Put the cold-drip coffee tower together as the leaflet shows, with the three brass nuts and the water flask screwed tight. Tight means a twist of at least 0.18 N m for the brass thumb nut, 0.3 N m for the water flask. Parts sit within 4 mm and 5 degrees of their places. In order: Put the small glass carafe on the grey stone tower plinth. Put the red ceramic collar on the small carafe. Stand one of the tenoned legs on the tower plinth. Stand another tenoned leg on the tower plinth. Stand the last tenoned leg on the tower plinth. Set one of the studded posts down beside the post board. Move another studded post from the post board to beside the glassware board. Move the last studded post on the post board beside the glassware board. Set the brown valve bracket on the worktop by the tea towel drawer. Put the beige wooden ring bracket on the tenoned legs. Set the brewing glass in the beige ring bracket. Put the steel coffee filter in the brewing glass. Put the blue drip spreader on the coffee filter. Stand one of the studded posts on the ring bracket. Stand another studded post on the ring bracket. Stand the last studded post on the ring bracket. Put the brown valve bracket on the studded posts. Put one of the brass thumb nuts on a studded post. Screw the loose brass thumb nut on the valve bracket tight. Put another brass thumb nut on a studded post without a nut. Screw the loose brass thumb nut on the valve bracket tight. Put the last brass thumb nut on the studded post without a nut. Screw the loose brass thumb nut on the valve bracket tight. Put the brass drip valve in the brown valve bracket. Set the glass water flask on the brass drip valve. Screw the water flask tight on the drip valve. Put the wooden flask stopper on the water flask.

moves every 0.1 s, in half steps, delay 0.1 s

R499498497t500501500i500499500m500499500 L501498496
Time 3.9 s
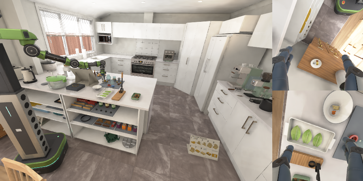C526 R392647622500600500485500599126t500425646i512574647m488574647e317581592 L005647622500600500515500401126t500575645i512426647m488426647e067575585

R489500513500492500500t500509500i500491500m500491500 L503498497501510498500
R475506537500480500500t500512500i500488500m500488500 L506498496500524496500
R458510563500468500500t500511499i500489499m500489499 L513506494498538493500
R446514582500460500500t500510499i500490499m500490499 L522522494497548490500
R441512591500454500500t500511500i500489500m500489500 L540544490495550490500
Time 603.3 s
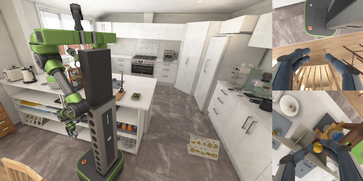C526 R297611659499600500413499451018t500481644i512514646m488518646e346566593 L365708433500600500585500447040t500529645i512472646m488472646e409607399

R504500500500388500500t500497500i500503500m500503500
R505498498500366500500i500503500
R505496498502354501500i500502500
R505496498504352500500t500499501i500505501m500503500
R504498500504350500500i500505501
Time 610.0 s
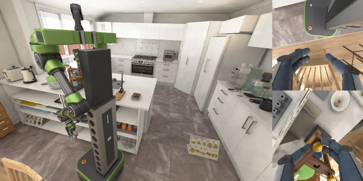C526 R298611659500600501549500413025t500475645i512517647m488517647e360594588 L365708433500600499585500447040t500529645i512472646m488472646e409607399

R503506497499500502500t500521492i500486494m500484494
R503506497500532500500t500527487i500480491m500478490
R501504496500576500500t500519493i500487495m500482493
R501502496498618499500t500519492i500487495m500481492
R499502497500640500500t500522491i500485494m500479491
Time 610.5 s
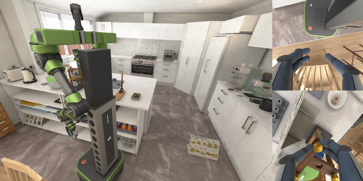C526 R298612659500600500532500405016t500481643i512513645m488516646e359594587 L365708433500600499585500447040t500529645i512472646m488472646e409607399

R499502497501650498500t500525488i500483492m500477489
R500502500503654499500i500482492m500476489
R501502498503650499500
R502502501503646499500
R503502499501622496500
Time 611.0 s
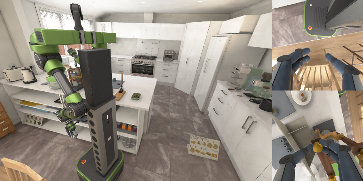C526 R298612658498600499439498421016t500481643i512513645m488516646e351581589 L365708433500600500585500447040t500529645i512472646m488472646e409607399

R504502500501582496500
hold
hold
hold
hold
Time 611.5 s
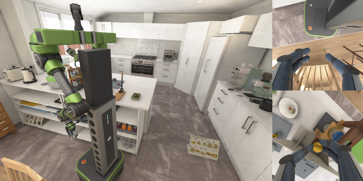C526 R297612659499600500411500455016t500481643i512513645m488516646e346565593 L365708433500600500585500447040t500529645i512472646m488472646e409607399

hold
Rt500514495i500490496m500486495
R503502499500494500500t500501500i500499500m500498500
R503502499500460500500t500499500i500501500m500501500
R503502499500418500500t500498500i500502500m500502500
R504502500501382498500t500497500i500503500m500503500
R505500498501362498500
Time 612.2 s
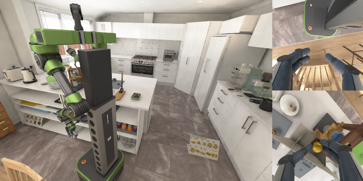C526 R297612659499600500419499442021t500478644i512515645m488517646e347570592 L365708433500600500585500447040t500529645i512472646m488472646e409607399

R505498498503354499500
R507498498504350500500t500501500
R504498500504350501500i500505500m500504500
R504498500504352501500t500499502i500501502m500498500
R502492501504386501500t500507502i500498502m500495500
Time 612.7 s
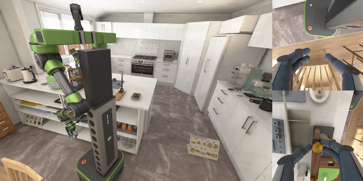C526 R298612658500600499501499400025t500477644i512518645m488520646e356590587 L365708433500600500585500447040t500529645i512472646m488472646e409607399

R502488501504428501500t500508501i500497501m500495500
Rt500499500i500495500m500495500
R503494499t500507496i500493497m500492497
R503500497t500519491i500486494m500484493
R503504497500502500500t500529485i500480490m500478489
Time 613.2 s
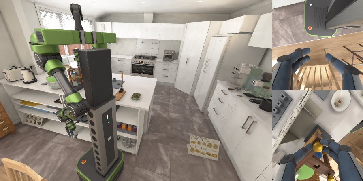C526 R298611659500600501550500413020t500479645i512515646m488517647e360594588 L365708433500600499585500447040t500529645i512472646m488472646e409607399

R503502497500530500500i500480491m500478490
R503500497500566500500t500524489i500483493m500480492
R501500496500598500500t500519492i500487495m500483493
R501500498500616500500
R499500497500624500500
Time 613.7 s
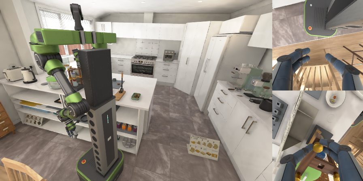C526 R298612659500600500526500404016t500482644i512514645m488516646e358593587 L365708433500600499585500447040t500529645i512472646m488472646e409607399

R500500500500626500500t500522491i500485494m500480492
R500500500503626499500t500525488i500482492m500478490
R500500500503624499500t500527486i500480491m500476488
R503500499503596499500m500475489
R503500499501560498500t500527487
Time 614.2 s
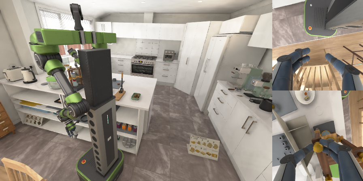C526 R298612659499600499447499415016t500482644i512513645m488517646e350581589 L365708433500600500585500447040t500529645i512472646m488472646e409607399

R503500499501528498500
hold
hold
Ri500483492m500474488
Rt500523490i500485494m500477490
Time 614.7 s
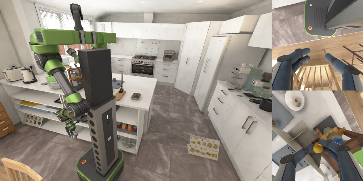C526 R298612659500600500427500432015t500482644i512512645m488517646e348575590 L365708433500600500585500447040t500529645i512472646m488472646e409607399

Rt500510497i500494498m500490497
R501500498500498500500t500499500i500501500m500501500
R501500498500470500500t500498500i500502500m500502500
R500502500500434500500t500497500i500503500m500502500
R500502500500402500500t500497500i500504500m500503500
R502500501500384500500t500497500m500503500
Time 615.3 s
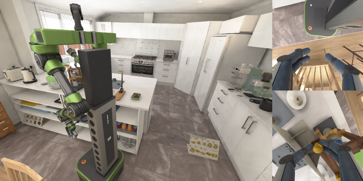C526 R298612659500600500436500423021t500479644i512514645m488520647e349578590 L365708433500600499585500447040t500529645i512472646m488472646e409607399

R504498500502378501500i500503500
R505496498502376501500t500500499
R505496498502378501500t500502500
R503496499502380501500t500499501i500500501m500498500
R502494501502406501500t500507502i500498501m500495500
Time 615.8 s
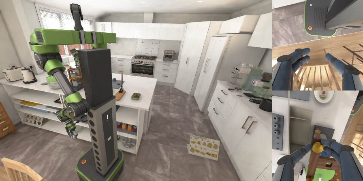C526 R298612659500600499510499401026t500477644i512518645m488523647e356591587 L365708433500600500585500447040t500529645i512472646m488472646e409607399

R500488500501440503500t500508501i500497501
R501490498t500501500i500496500m500495500
R501496496t500503499i500498500m500497500
R502500494t500515494i500490496m500488496
R502504494500502500500t500526488i500483493m500481492
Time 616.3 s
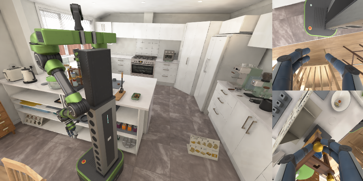C526 R298611659500600500550500413021t500480646i512516647m488519647e360594588 L365708433500600499585500447040t500529645i512472646m488472646e409607399

R501502496500526500500t500529484i500479490m500477489
R501502496500558500500t500527486i500480491m500478490
R501500496500588500500t500528486i500479491m500477490
R501500498502602501500t500528485m500475489
R499500497503584499500
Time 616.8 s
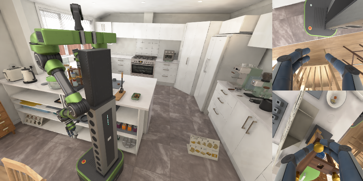C526 R298612659500600499530499405015t500483644i512513645m488518646e359593587 L365708433500600499585500447040t500529645i512472646m488472646e409607399

Ri500484492m500474488
Rt500527486i500488494m500473488
Rt500526487i500490496m500472488
hold
hold
